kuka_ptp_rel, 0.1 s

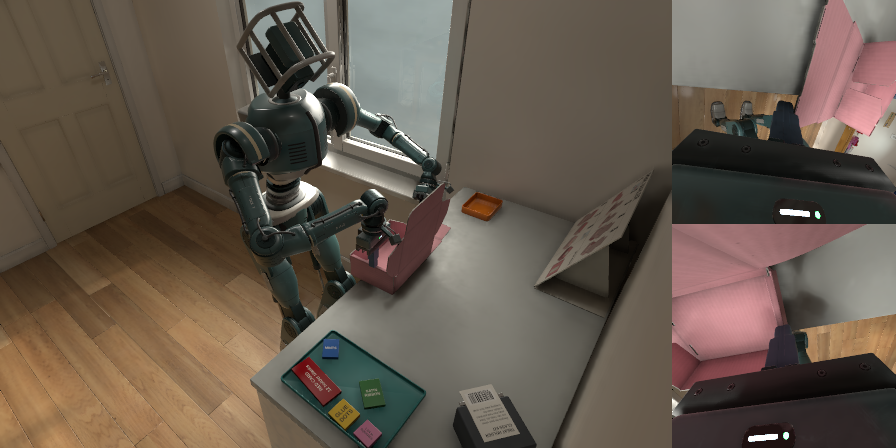R joints 62 28 -69 101 66 -101 63, 440 -98 93, 1 0 -100, 4 -100 0, 0. L joints -8 60 -12 101 98 -58 5, 373 297 -7, 21 -65 -73, 2 -74 67, 0. Torso joints 454. Base. Camera 988 -871 920, -54 61 -59, 77 64 -4

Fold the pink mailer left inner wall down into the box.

R: GRIP(0.4)
L: PTP_REL {A1 5.56, A2 0.92, A3 -2.95, A4 1.60, A5 -1.75, A6 -4.99, A7 4.68}
